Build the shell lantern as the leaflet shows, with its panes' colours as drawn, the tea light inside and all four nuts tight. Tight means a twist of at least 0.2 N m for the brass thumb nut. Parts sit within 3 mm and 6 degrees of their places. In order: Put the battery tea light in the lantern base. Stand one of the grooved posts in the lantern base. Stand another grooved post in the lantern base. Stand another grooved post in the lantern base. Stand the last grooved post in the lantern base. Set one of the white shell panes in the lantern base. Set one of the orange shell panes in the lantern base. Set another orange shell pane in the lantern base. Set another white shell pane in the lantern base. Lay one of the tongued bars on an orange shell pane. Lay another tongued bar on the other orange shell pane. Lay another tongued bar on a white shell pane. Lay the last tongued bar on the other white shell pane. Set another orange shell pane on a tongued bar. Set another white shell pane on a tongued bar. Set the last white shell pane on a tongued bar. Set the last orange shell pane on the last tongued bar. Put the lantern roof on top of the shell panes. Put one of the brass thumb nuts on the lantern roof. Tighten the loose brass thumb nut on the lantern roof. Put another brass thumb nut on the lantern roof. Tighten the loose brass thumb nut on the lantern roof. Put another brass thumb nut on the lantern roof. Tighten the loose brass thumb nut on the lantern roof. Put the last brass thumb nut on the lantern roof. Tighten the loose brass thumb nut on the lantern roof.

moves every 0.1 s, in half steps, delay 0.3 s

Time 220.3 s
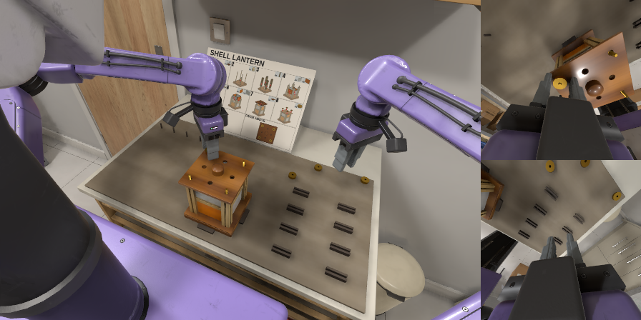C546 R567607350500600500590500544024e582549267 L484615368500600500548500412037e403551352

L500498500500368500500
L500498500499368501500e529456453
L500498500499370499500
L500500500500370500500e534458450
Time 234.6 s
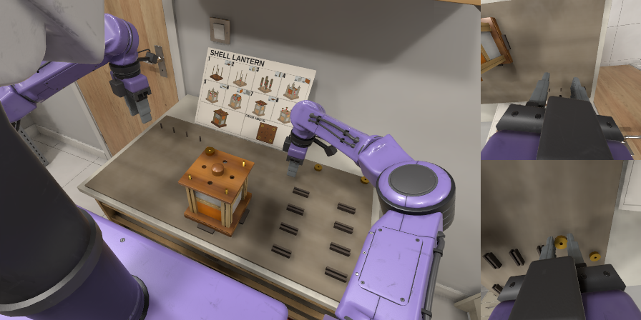C546 R549647382500600500538500593026e569575303 L433607395500600500423500564044e369582349

R426402462497456500500
R426404465497456500500e483460490
R428406467497456500500e481466491
R428414467499456501500
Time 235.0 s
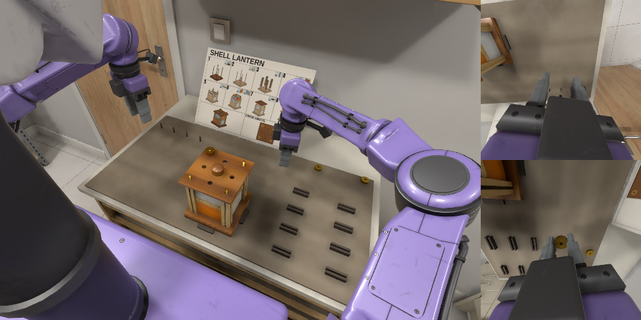C546 R537629376500600501515499599026e569565299 L433607395500600500423500564044e369582349

R429424465500456500500
R427442464500456500500
R425458464500458500500
R425474464499458501500
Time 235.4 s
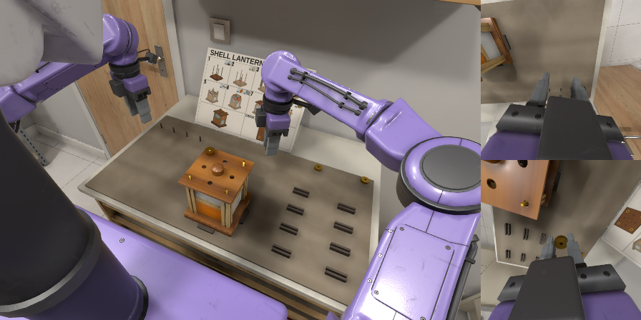C546 R524612370500600500487500599026e566558297 L433607395500600500423500564044e369582349

R426486462499458501500
R427492464500456500500e484502512
R427494464500456500500
R429498465500458500500
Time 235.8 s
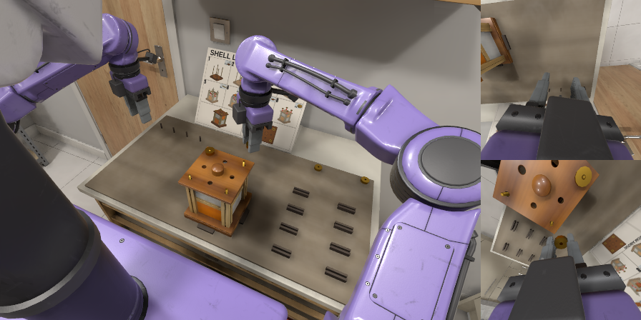C546 R510605363500600500461500592026e562553297 L433607395500600500423500564044e369582349

R427502464499458501500
R427502464499458501500
R429502462500458500500
R432500465500458500500
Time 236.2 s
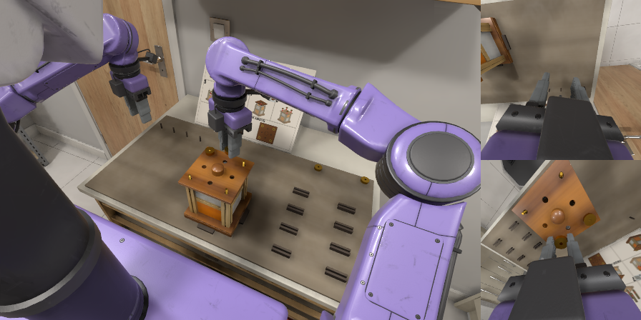C546 R497604357501600500437500578026e558553299 L433607395500600500423500564044e369582349

R432500468500458500500e468510520
R439500472499462501500
R449504475499470501500
R467514483500480500500
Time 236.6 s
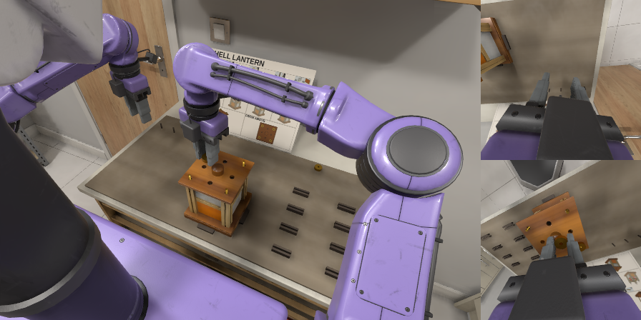C546 R483605350501600500418501558026e553553301 L433607395500600500423500564044e369582349

R481524488500488500500
R494526495
R499522499
R500514500
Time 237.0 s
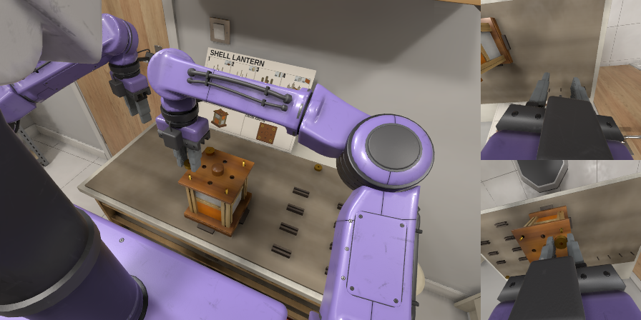C546 R475606346501600500409501542026e548555304 L433607395500600500423500564044e369582349

hold
hold
hold
R501504499
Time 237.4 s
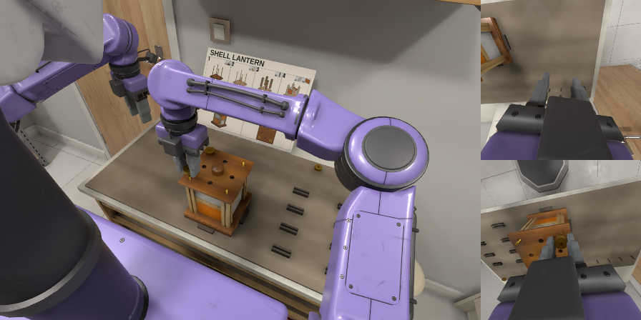C546 R474610346501600499409501541026e548557305 L433607395500600500423500564044e369582349

R501508499
R501512499
R501512499
R501512499
R500512500
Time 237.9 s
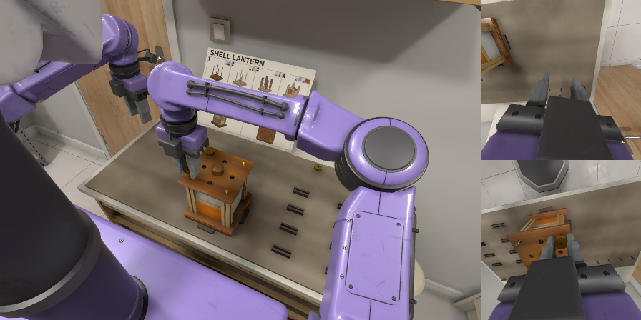C546 R474611345501600499409501541026e548557306 L433607395500600500423500564044e369582349

R501512501
R500512500
R500508500
hold
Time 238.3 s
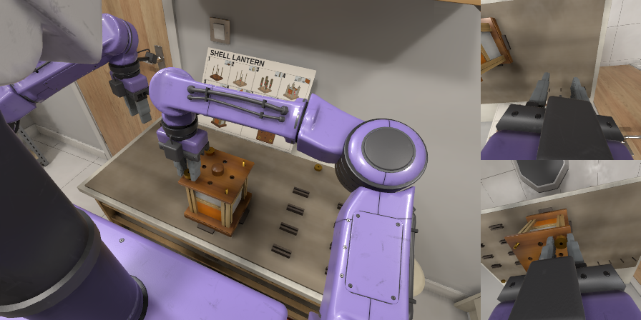C546 R474613345500600500409501541026e548558306 L433607395500600500423500564044e369582349

hold
hold
R503502500
R503504500500508500500e504504501
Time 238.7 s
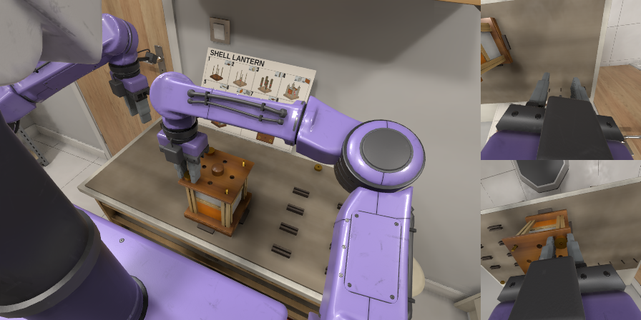C546 R474615345501600499409501541026e548559306 L433607395500600500423500564044e369582349

R503504500500544500500e498488493
R501504501500584500500
R503504500500612500500e483452474
R503504500501620499500
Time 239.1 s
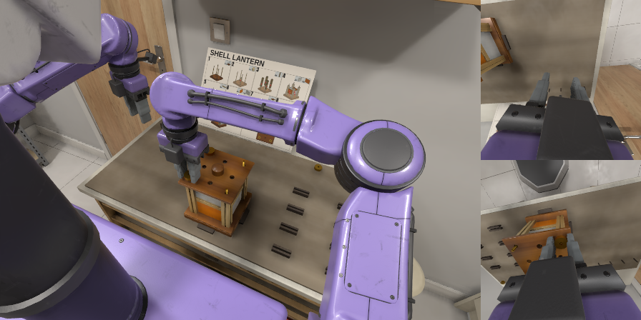C546 R474615345500600499409501542026e549559306 L433607395500600500423500564044e369582349

R503504500501622499500
R503504500501622499500e470450467
R503504500500622500500
R503504500500622500500
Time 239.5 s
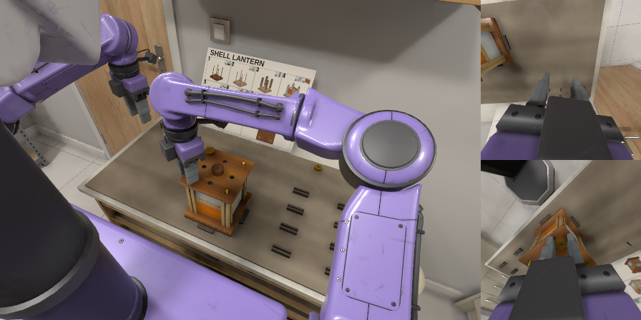C546 R474615345500600499449500586026e546552302 L433607395500600500423500564044e369582349

R503504500500624500500
R503504497499624499500e456460462
R503504497499624499500
R503504497499622499500
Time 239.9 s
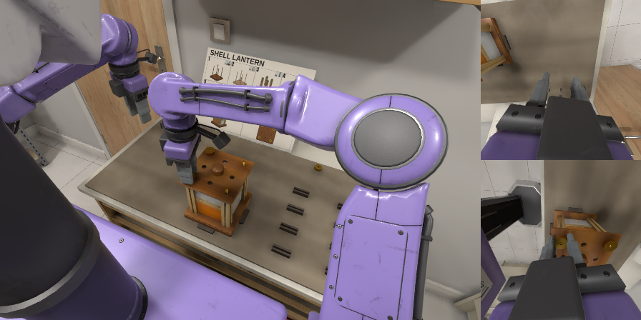C546 R474615345499600500524500597026e540542296 L433607395500600500423500564044e369582349

R503504497499622499500e449470464
R503504497499622499500e462482476
R503504497499622499500e481492488
R503504497500616500500e496500499
